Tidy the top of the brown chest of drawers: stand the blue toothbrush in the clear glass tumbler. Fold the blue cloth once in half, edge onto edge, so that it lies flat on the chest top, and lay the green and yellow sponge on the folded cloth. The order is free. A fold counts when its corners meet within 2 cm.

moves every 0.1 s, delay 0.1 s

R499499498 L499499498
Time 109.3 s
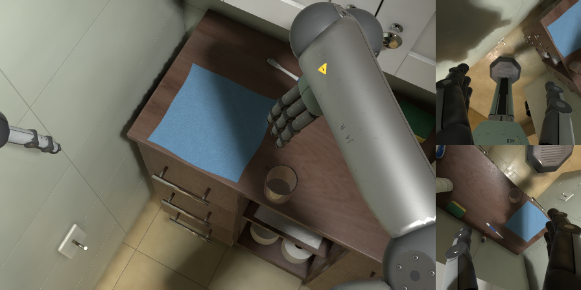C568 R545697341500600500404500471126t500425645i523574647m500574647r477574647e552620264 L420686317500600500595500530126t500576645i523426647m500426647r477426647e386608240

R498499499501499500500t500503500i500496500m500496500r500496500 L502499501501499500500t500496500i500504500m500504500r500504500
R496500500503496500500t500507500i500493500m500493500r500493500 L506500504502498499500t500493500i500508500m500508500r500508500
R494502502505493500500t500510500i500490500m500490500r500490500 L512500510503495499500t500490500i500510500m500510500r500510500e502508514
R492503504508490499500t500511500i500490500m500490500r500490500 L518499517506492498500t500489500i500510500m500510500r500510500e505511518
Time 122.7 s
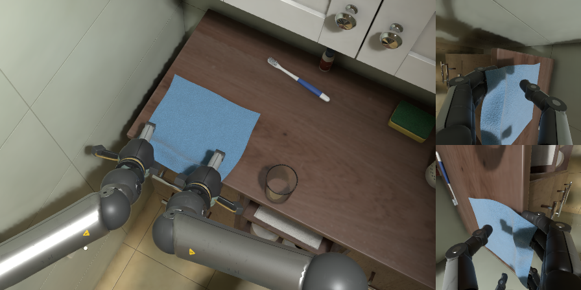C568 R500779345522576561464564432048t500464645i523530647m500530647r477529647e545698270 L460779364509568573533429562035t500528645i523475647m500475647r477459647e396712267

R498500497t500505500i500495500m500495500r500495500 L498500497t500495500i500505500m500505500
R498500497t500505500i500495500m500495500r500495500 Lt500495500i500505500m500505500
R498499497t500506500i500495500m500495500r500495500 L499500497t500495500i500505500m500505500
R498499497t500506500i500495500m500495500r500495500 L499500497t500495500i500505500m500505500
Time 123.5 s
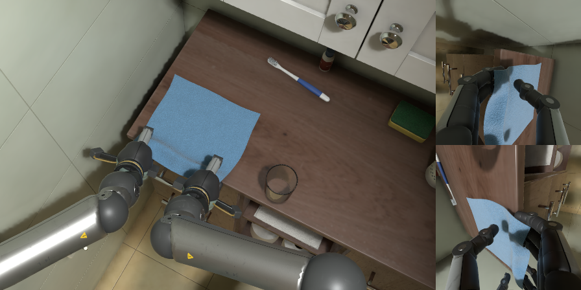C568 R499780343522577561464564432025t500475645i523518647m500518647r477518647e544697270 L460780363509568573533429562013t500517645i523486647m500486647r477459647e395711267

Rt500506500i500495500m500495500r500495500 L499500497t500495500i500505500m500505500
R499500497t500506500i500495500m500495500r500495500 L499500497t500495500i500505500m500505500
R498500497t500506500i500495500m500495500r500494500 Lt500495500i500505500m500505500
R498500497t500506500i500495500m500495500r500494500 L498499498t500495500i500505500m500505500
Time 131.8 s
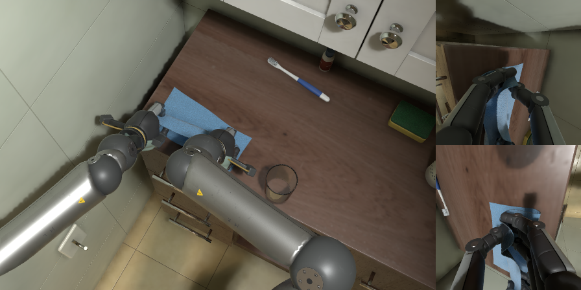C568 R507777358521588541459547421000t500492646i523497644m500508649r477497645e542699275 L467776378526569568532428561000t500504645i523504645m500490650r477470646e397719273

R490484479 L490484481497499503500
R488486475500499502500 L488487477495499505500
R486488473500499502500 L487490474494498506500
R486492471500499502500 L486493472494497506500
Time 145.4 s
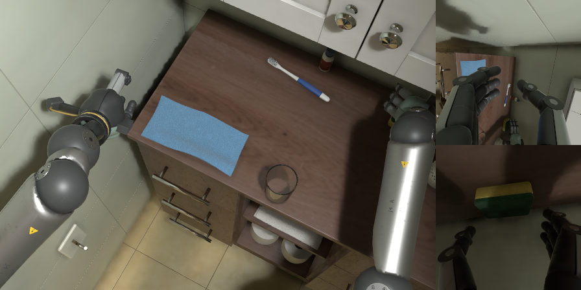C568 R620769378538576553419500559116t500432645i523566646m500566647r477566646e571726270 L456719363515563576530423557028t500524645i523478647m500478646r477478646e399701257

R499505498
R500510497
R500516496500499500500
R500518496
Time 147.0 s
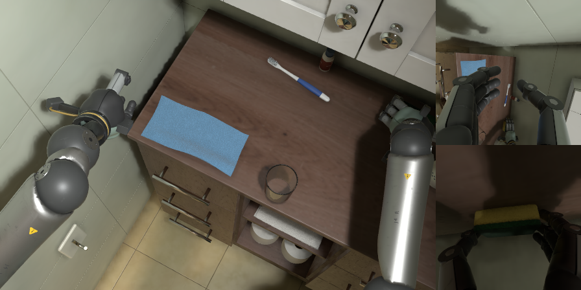C568 R620779377537575554419499558089t500446645i523558646m500552646r477550646e576733267 L456719363515563576530423557028t500524645i523478647m500478646r477478646e399701257

R501502498t500502500
Rt500503500i500492501
Rt500501500i500495501r500498500
Rt500506500i500493501m500495500r500495500
Rt500510500i500490501m500492500r500493500
Rt500512500r500493500
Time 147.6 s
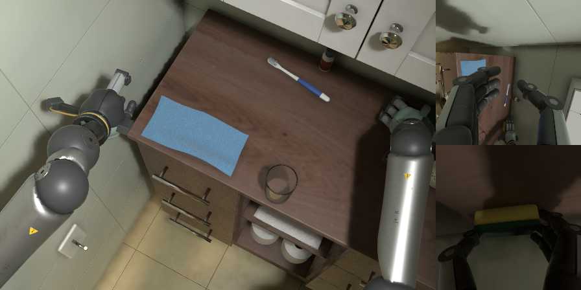C568 R620779377537576554419499558084t500448645i523557646m500550646r477546646e576733267 L456719363515563576530423557028t500524645i523478647m500478646r477478646e399701257

Ri500489501m500492500r500494500
hold
Rt500505500
Rt500502500i500493501m500496500r500499500
R501500498t500501500i500494501
R501497498t500501500
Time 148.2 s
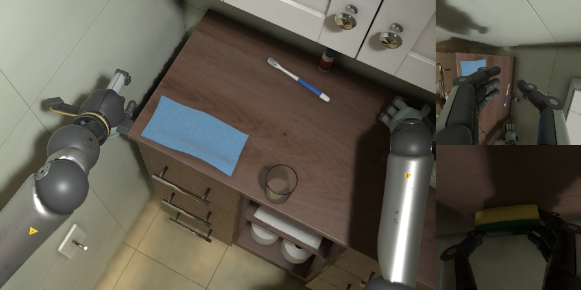C568 R620779377537576554419499558076t500453645i523552646m500547646r477542646e576733267 L456719363515563576530423557028t500524645i523478647m500478646r477478646e399701257

R497491498499498499500t500501500
R491483497500496499500t500501500
R481477497501492499500t500501500
R470476496500488500500
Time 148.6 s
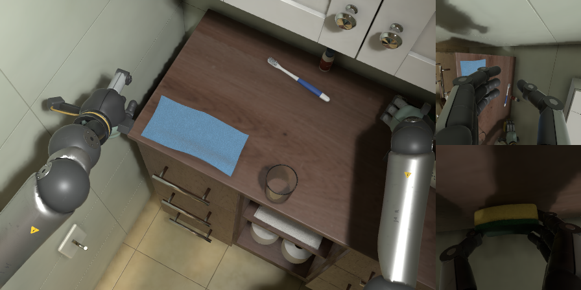C568 R618775377536575555416500555078t500451645i523549647m500546646r477542646e576731265 L456719364515563576530424557028t500524645i523478647m500478646r477478646e399701257

R460477496500484500500 L499499498
R452480496500481500500t500502500
R447482496500480500500
R446483496500480500500t500502500i500499500
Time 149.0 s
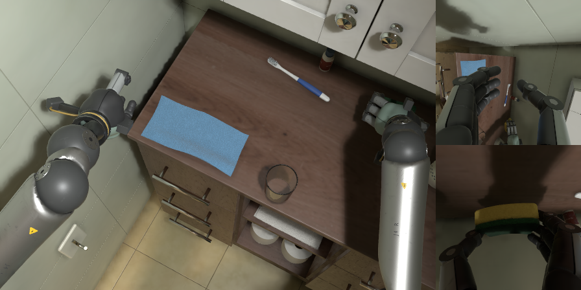C568 R599766376521575562405500532079t500450645i523549647m500546646r477542646e578730259 L456719363515563576530423557028t500524645i523478647m500478646r477478646e399701257

R445483496500480500500m500498500
R445484496500481500500
R444486496500481501500
R444488496500481501500
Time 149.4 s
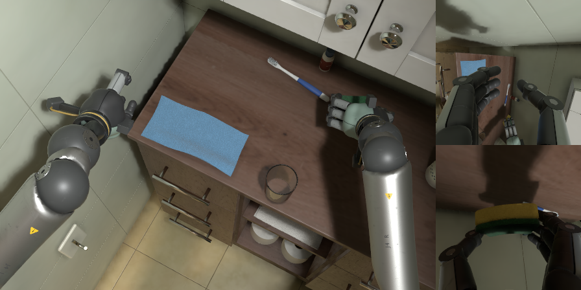C568 R575759375503575566400501503079t500449645i523549647m500546646r477542646e577728258 L456719363515563576530423557028t500524645i523478647m500478646r477478646e399701257

R444489496500481500500
R443490496500481500500
R444491497500482501500
R444494497500481501500
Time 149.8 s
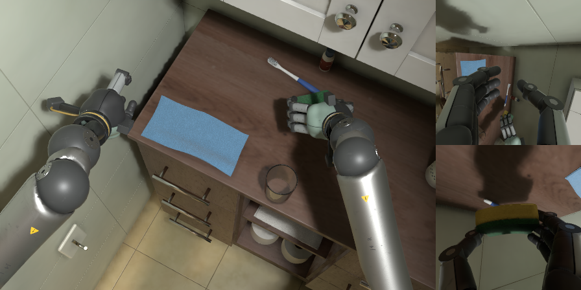C568 R550755374485575564403501476079t500449645i523549647m500546646r477542646e575724259 L456719363515563576530423557028t500524645i523478647m500478646r477478646e399701257

R444496497500480501500
R443499497500480501500
R444503497500480501500
R443507497500479500500
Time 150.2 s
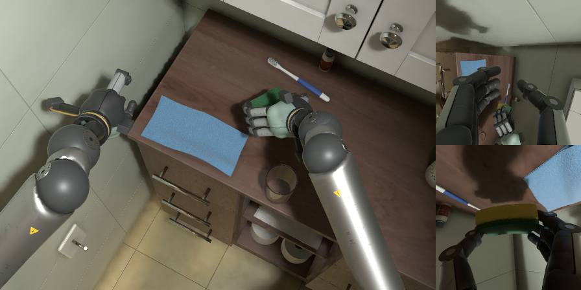C568 R525755373467576556414500449079t500449645i523549647m500546646r477542646e571720263 L456719363515563576530423557028t500524645i523478647m500478646r477478646e399701257

R445511498500479500500
R448516498500478501500
R454522498500479501500
R461525498500481501500
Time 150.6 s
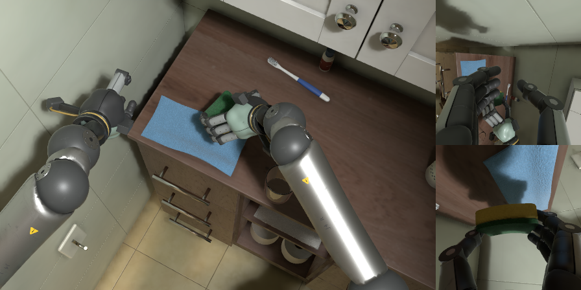C568 R501761372451576542435500424079t500449645i523549647m500546646r477542646e565718271 L456719363515563576530423557028t500524645i523478647m500478646r477478646e399701257

R472525498501486501500
R482524499501491501500
R491522499500495501500
R497518499
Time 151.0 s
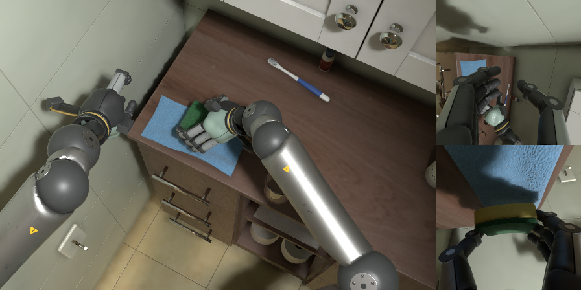C568 R490772372443576533450500413079t500449645i523549647m500546646r477542646e564721277 L456719363515563576530423557028t500524645i523478647m500478646r477478646e399701257

R499513499
R500508499
R500504499
hold
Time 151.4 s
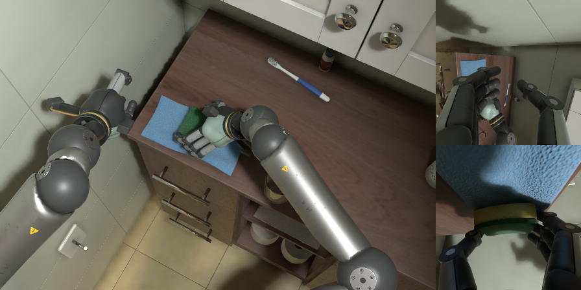C568 R490778372443576532451500413079t500449645i523549647m500546646r477542646e565723277 L456719363515563576530423557028t500524645i523478647m500478646r477478646e399701257

hold
hold
Rt500500501i500501500m500499501r500502501
Rt500494501i500506500m500506501r500510501
Rt500489500i500511500m500513500r500517500
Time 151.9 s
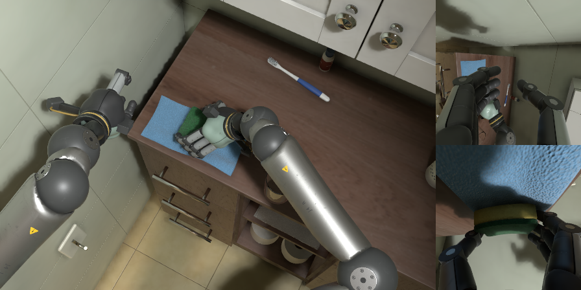C568 R490778372443576532451500413084t500447645i523551647m500549647r477545647e565723277 L456719364515563576530423557028t500524645i523478647m500478646r477478646e399701257

Rt500489500i500511500m500513500r500517500
Rt500491499m500511499r500512499
Rt500495500m500505500
hold
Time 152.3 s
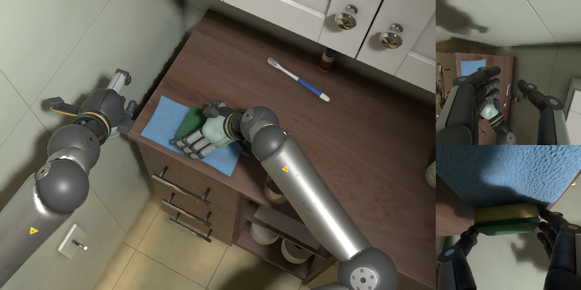C568 R490778372443576532450500413107t500437645i523561647m500562647r477561647e565723277 L456719363515563576530423557028t500524645i523478647m500478646r477478646e399701257

Rt500499500
hold
hold
R500496498
R502492497
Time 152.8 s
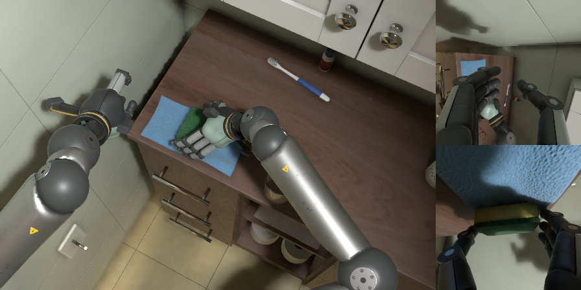C568 R490778372443576532451500413108t500437645i523561647m500562647r477562647e565723277 L456719364515563576530423557028t500524645i523478647m500478646r477478646e399701257

R505486495
R509480493e503499495
R512475495
R513472498
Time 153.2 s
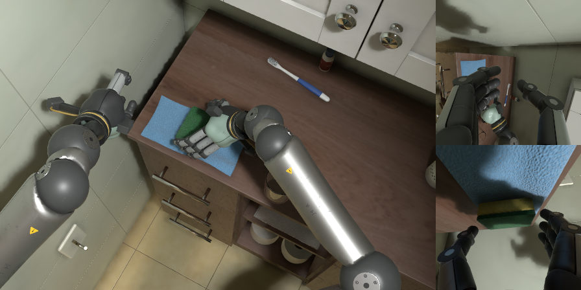C568 R493771370443575532450500413108t500436645i523561647m500562647r477562647e566722274 L456719363515563576530423557028t500524645i523478647m500478646r477478646e399701257

R512473503
R511476509
R508482510
R505488509
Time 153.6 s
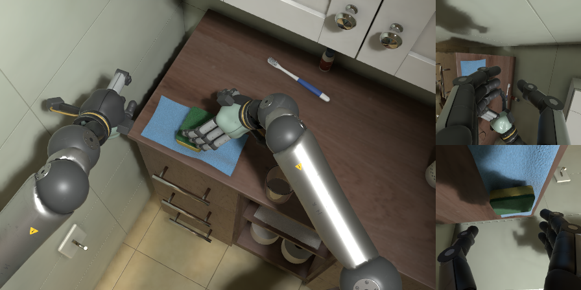C568 R499761373443575532451500413108t500436645i523561647m500562647r477562647e563717274 L456719363515563576530423557028t500524645i523478647m500478646r477478646e399701257

R503493505
R501496501
hold
hold
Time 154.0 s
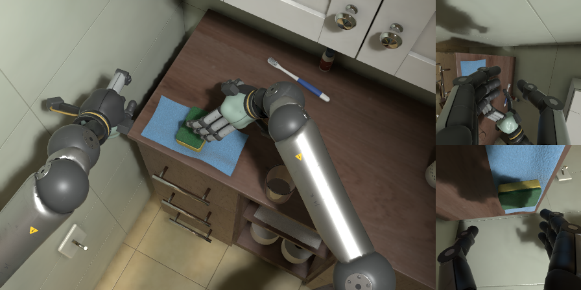C568 R500758375443576532451500413108t500436645i523561647m500562647r477562647e561716275 L456719364515563576530423557028t500524645i523478647m500478646r477478646e399701257

hold
Rt500499500i500504499m500501500r500503500
Rt500496500i500511498m500504500r500510498
Rt500492500i500527492m500508500r500526492
Rt500491501i500534486m500510500r500533486
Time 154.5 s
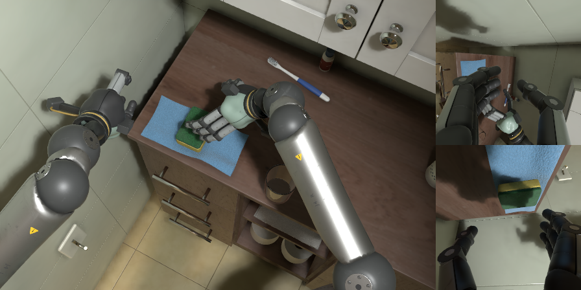C568 R500758375443576532451500413115t500433645i523572645m500566647r477572645e561716275 L456719363515563576530423557028t500524645i523478647m500478646r477478646e399701257

Rt500494501m500508500r500527487
Rt500495500i500515490r500515491
Ri500508494r500507495
Ri500505496r500505496
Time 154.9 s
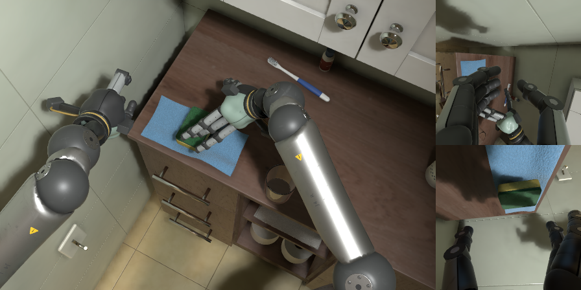C568 R500758375443575532451500413126t500426645i523599632m500574647r477599632e561716275 L456719363515563576530423557028t500524645i523478647m500478646r477478646e399701257

Rm500499500
R501499500501500499500t500504500m500496500
R503500501502501498500t500507500m500493500
R507501503503504497500t500510500m500490500
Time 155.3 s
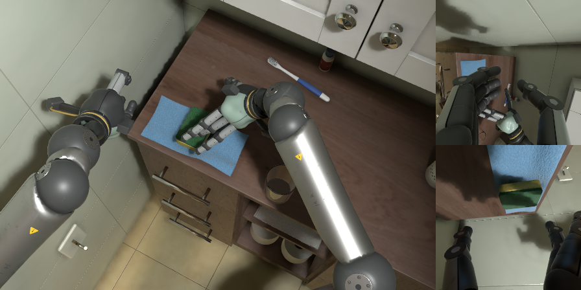C568 R501758376444576534450502413124t500428645i523602629m500570647r477602629e561715275 L456719364515563576530423557028t500524645i523478647m500478646r477478646e399701257

R511502506504506496500t500510500m500490500
R515503509505508495500t500509499m500489499
R519504511506509494500t500508499m500489499
R522505513506510494500t500506500m500489500
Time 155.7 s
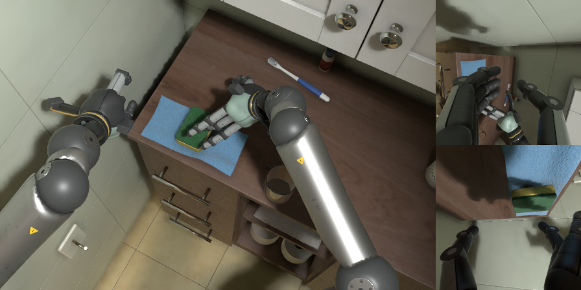C568 R507760380454577545441511420100t500439645i523602629m500556647r477602629e563715273 L456719364515563576530423557028t500524645i523478647m500478646r477478646e399701257

R523506514505510495500t500506500m500490500
R523505514504509496500t500507500m500489499
R523505514503509496500t500508500m500488494
R523505514502510497500t500509500m500488489
